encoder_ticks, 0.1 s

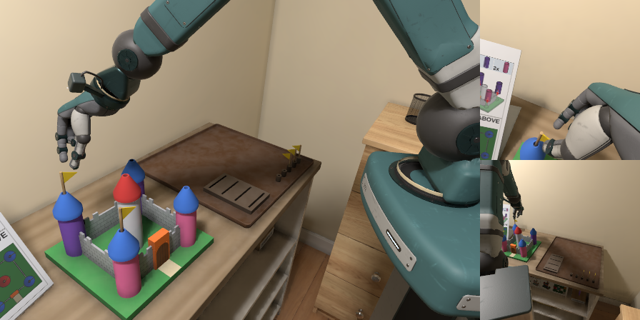R joints 8 34 100 8 38, 691 -58 229, 17 35 -92, 79 -61 -8, 10, tips 15 29 125, 16 65 126, 7 43 74. Torso joints 741. Base. Camera 402 454 557, -4 -86 -51, -100 -1 9
2141,2436,3186,2134,2475,10,15,29,125,16,65,126,7,43,74,741,0,0,2048

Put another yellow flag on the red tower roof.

2178,2401,3187,2250,2299,11,15,28,125,16,65,126,7,43,73,741,0,0,2048
